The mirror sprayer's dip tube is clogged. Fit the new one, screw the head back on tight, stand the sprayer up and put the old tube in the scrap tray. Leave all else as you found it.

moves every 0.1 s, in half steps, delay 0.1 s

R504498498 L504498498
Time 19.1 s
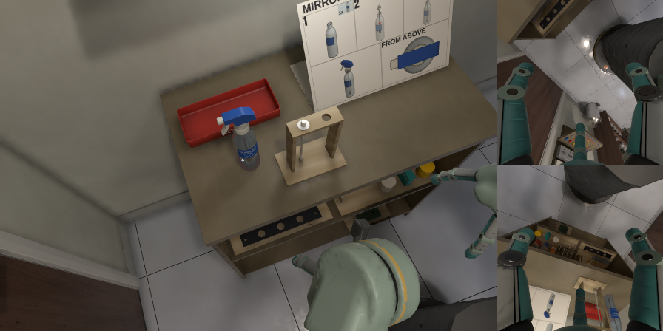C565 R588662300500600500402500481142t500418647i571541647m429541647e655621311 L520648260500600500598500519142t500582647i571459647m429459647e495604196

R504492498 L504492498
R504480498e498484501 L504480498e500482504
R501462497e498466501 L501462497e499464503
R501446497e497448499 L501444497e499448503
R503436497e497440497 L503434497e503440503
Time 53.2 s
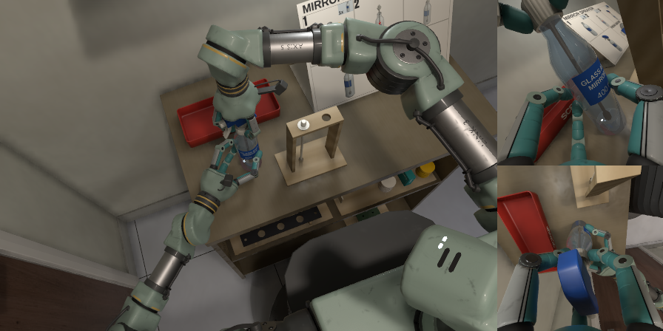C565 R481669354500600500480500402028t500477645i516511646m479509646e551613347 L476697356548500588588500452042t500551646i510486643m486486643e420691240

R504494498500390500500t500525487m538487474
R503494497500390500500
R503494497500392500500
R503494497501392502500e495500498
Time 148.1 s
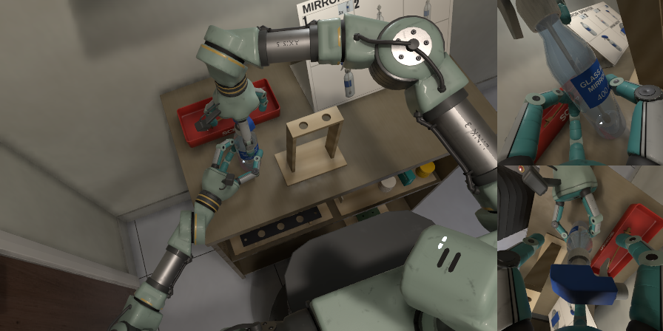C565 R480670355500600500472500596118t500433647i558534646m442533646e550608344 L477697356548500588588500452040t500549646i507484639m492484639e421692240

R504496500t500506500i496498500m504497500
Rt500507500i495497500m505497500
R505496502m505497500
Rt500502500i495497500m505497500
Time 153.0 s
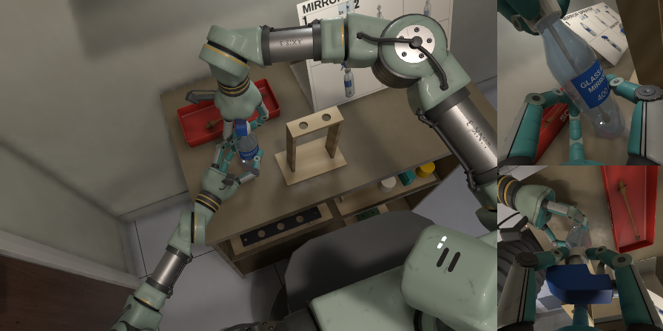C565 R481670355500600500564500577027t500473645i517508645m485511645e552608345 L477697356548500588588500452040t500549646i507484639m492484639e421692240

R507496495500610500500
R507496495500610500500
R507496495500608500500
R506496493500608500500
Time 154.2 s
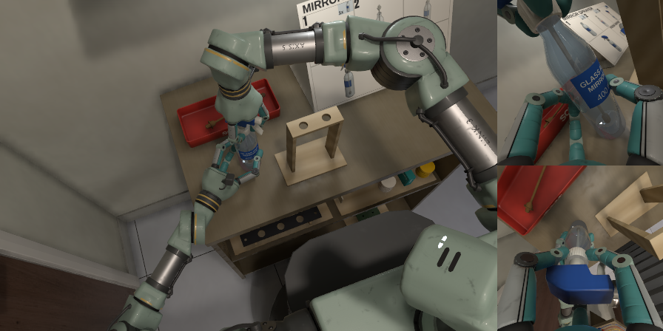C565 R481670353500600500548500412027t500473645i516508645m484510645e552611347 L477697356548500588588500452040t500548646i507484639m492484639e421692240

R500496496498606501500
R501496497500592500500
R501496497500572500500
R501496497500542500500
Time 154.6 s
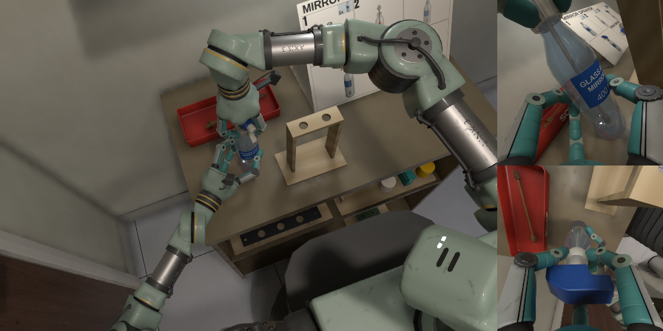C565 R481670353500600500498500400027t500473645i516508645m484510645e552613347 L477697356548500588588500452040t500549646i507484639m492484639e421692240

hold
R504496498
hold
hold
hold
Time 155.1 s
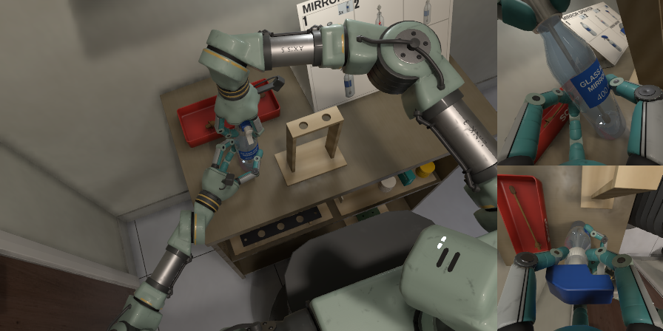C565 R481670353499600500485500401027t500473645i516508645m484510645e552614347 L477697356548500588588500452040t500549646i507484639m492484639e421692240

Ri465486474
hold
R506494498
hold
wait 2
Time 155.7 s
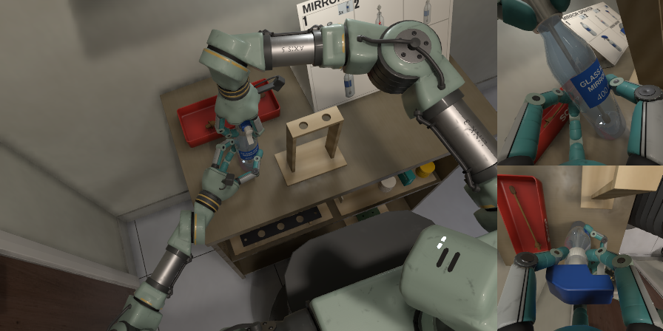C565 R481670353499600500485500401027t500473645i515509645m484510645e552614347 L477697356548500588588500452040t500549646i507484639m492484639e421692240

R503494497499520498500
R501494497499540498500
R501496497500556500500
R502496499500556500500
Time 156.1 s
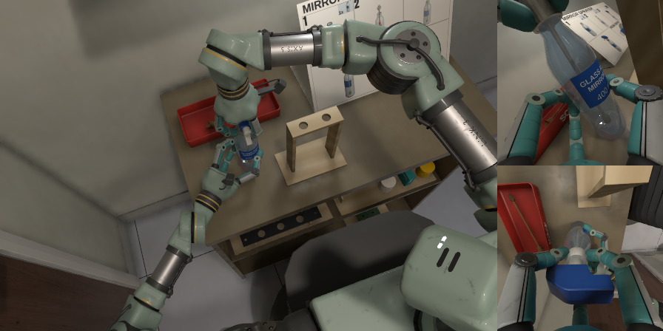C565 R481670353500600500468500405027t500473645i515509645m484510645e551614347 L477697356548500588588500452040t500549646i507484639m492484639e421692240

R504496498500540500500
hold
hold
hold
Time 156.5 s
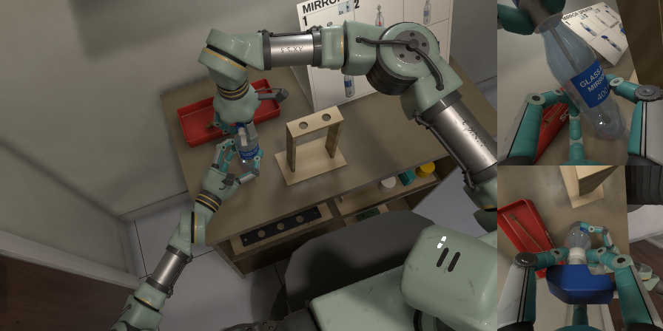C565 R481670353500600500452500412027t500473645i515509645m484510645e551614347 L477697356548500588588500452040t500549646i507484639m492484639e421692240

hold
R504494498500520500500
R502494499500538500500
R502494499500554500500
R502494499500554500500
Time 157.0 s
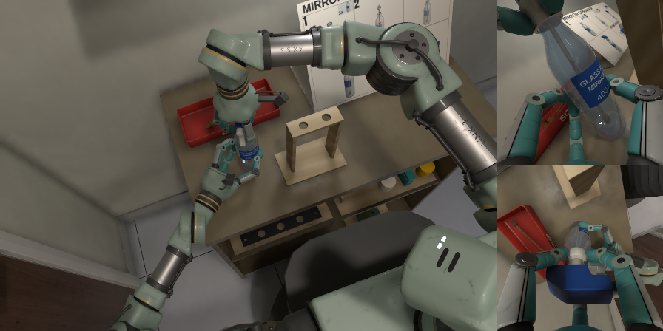C565 R480670353500600500437499422027t500473645i515509645m484510645e551615347 L477697356548500588588500452040t500549646i507484639m492484639e421692240

R502494499500538500500
R504494498500520500500
hold
hold
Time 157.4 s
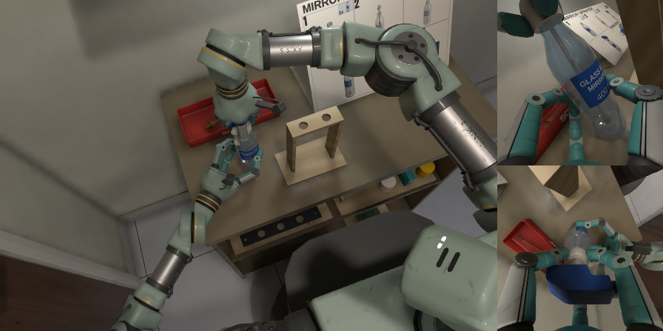C565 R480670354499600500425499434027t500473645i515509645m483510645e551615347 L477697356548500588588500452040t500549646i507484639m492484639e421692240

hold
R504494498499520498500t500525487m530477474
R502496499499540498500
R502496499500554500500
R503496501500554500500
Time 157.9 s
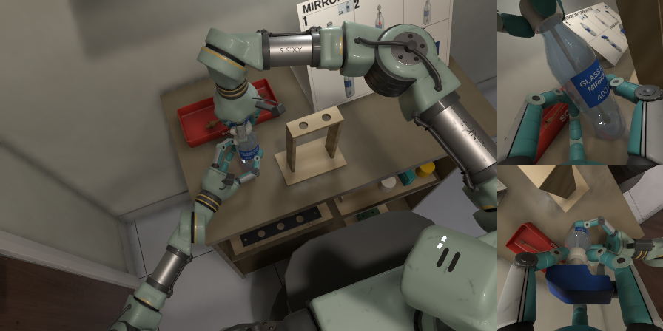C565 R480670354500600500417500445027t500473645i515509645m483509645e551616347 L477697356548500588588500452040t500549646i507484639m492484639e421692240

R504496500500538500500
hold
hold
hold
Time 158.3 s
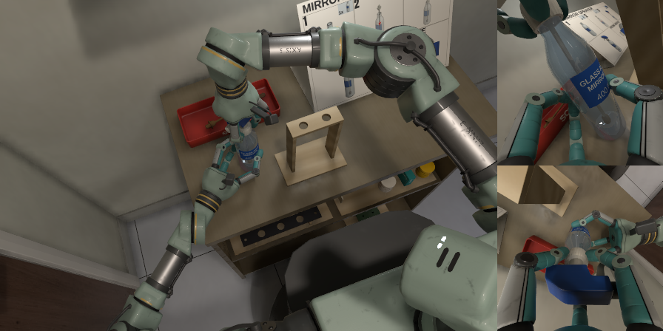C565 R480670354499600500407499463027t500473645i515509645m483509645e551616347 L477697356548500587587500452040t500549646i507484639m492484639e421692240

R504494498500520500500e491510499
R504494500500540500500
R504494500500556500500
R504494500499556498500
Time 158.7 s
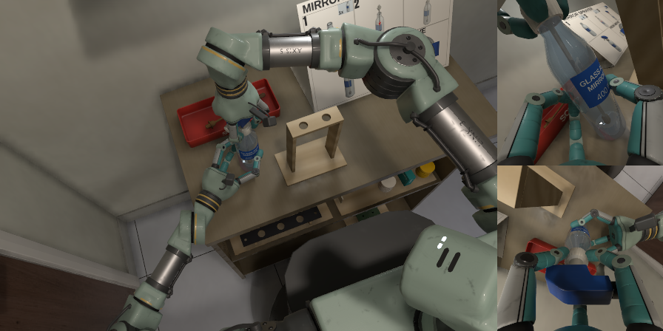C565 R480670354499600500404499472027t500473645i515509645m483509645e551618348 L477697356549500587587500451040t500549646i507484640m492484639e421691240

R506494498501540497500
R506494498i465487475
hold
R504494498500502500500
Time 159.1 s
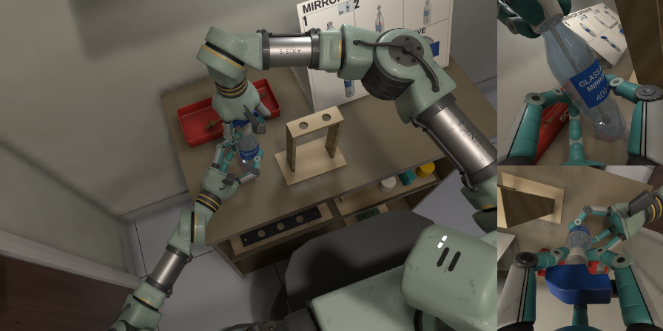C565 R480670354500600500400500497027t500473645i516508645m484510645e550618348 L477697356549500587587500451040t500548646i507484640m493484639e420691241

hold
R504494498500504500500
R504496498500512500500
R504496498500522500500
R502498499500528500500
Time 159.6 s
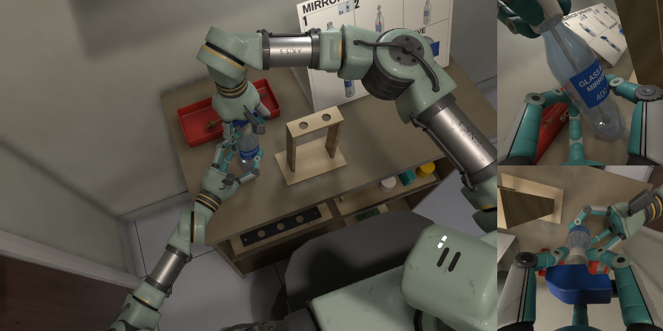C565 R480670354500600500400500498027t500473645i516508645m484510645e550618348 L477697356549500587587500451040t500548646i507484640m492484639e420691241

R502498499500530500500
R502498499500522500500 Li486520487m511519489
Rt500525488i464489475m529475474
hold
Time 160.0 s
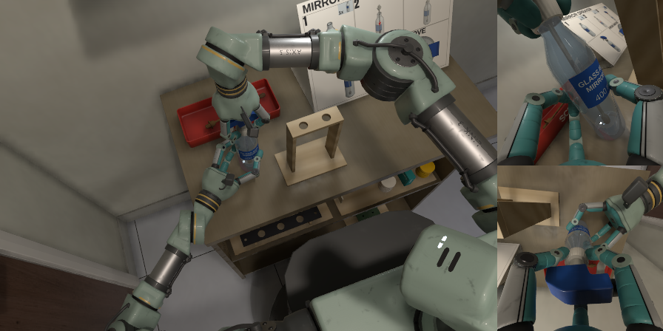C565 R480670355499600500401499512027t500473644i516507645m485511645e550619348 L477697356549500587587500451040t500548646i507484640m492483640e420690241

hold
R504496498499514498500i463490475
R504496498499524498500
R504496498500532500500i463491475m529474473
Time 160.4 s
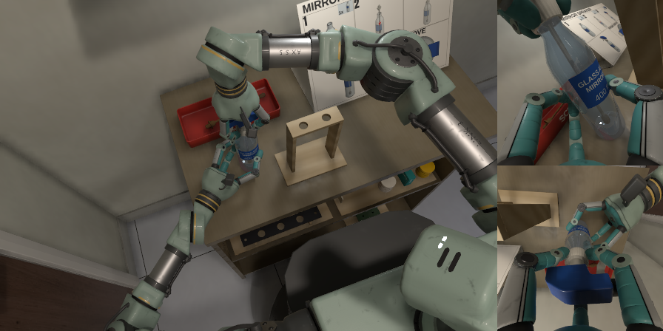C565 R480670355500600500401500516027t500473644i516508645m485511645e550619348 L477697356550500587587500450040t500548646i507483640m492483640e420690241

R504496498500532500500
Lt500463489i486521485m513520487
hold
hold
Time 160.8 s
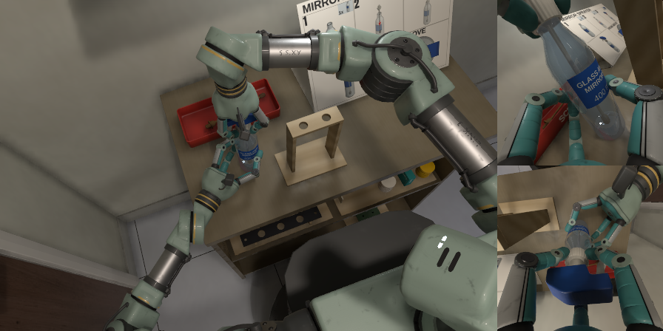C565 R480670355500600500404499529027t500474644i517507645m485512645e550619348 L477697356550500587587500450041t500547646i507483641m492483640e419690241

Rt500524488i462492475m528472474
hold
R504496498499508498500
R504496498499518498500i462493475
R504496498500528500500
R504496498500534500500i462494474m527471473 Li487521487m512519488
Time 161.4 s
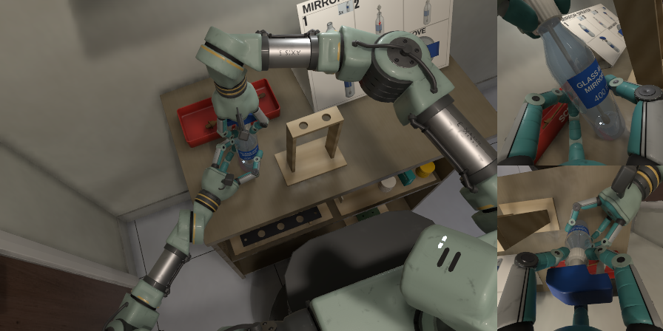C565 R480670355500600500406500533027t500474644i516507645m485512645e550620348 L477697356550500586586500450041t500547646i507483641m492483640e419689241

R506496498498536501500
R506496498497528499500
Ri461495475m526470474 Li486521485m512520487
hold
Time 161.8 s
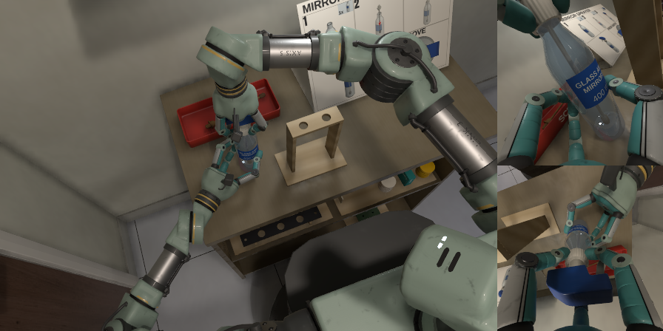C565 R480670355499600500411499546026t500474644i516507645m484513645e550620348 L477697356551500586586500449041t500547645i508482641m492482641e419689241

Ri461496475m526469473
hold
R504498498499506498500t500517492i468495481m524475479
R504498498499494498500t500506498i489498496m508491496
R503498497499482498500t500499500i501500500m499500500
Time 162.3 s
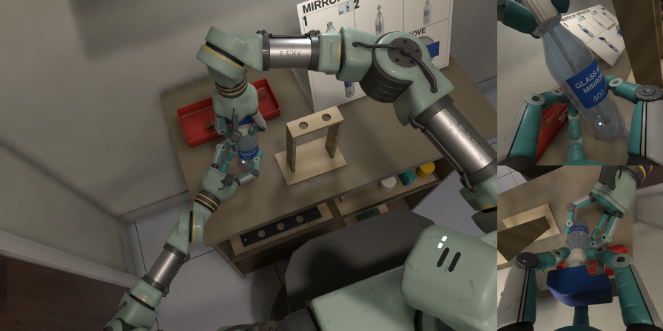C565 R480670355499600500411499546027t500474644i517507645m484513646e550620348 L477697356551500586586500449041t500547645i507482641m492482641e419689241

R503498497497484499500t500498500i501501500m498500500
Rt500497500i502502500m497500500 Lt500463489i488521488m512519489
Rt500496500i503503500m497500500
Rt500486501i517512500m484506500
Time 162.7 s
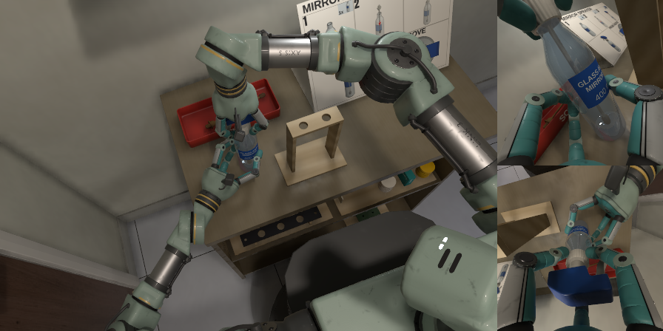C565 R480670355500600500408500539034t500471644i519508645m481516646e550620348 L477697356549500587587500451040t500547646i507483640m492483640e420691241

R504498498500500500500t500478502i527520500m473511499
Rt500475502i534524498m471512499
Rt500485501i529521496m483507500
Rt500495500i515511497m494503500
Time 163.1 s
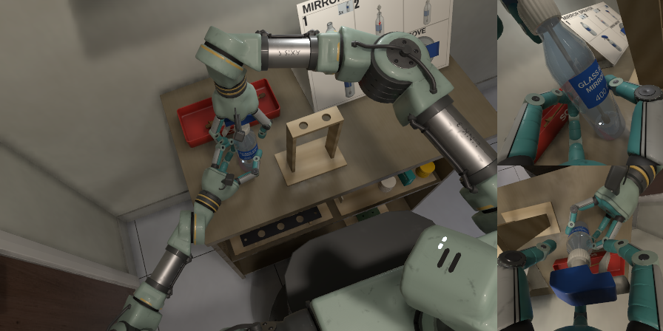C565 R480670355500600499408500538096t500446647i551530645m454527646e550620348 L477697356548500588588500452040t500547646i507483640m492483640e421691240

Ri498499501m500500501
Ri491493503
Ri491493503
R502498499
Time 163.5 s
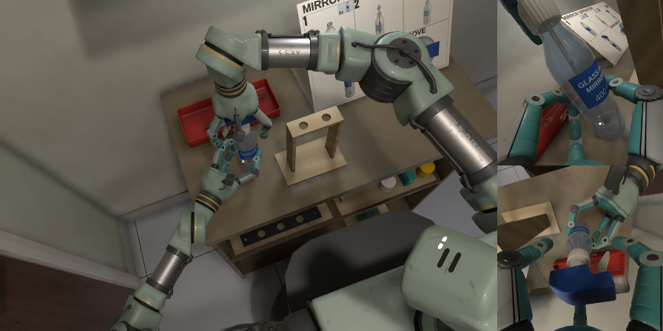C565 R480670355500600499408500539095t500446646i550530646m453527647e550620348 L477697356548500588588500452040t500547646i507483640m492483640e421692240

R502500499
hold
hold
hold
